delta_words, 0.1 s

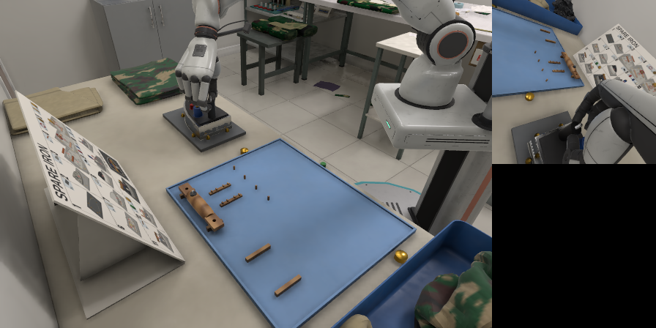R -119 453 858, 0 100 0, -25 -1 -97, 8, tips 22 45 155, 26 85 156, 9 63 99, -14 59 88, -30 57 79. Base. Camera 551, -1 61 79, 100 2 0

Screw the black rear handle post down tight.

R right 1 tipaway 0 open 3t502497500i499503500m500500500r500500500l500500500 B500500500
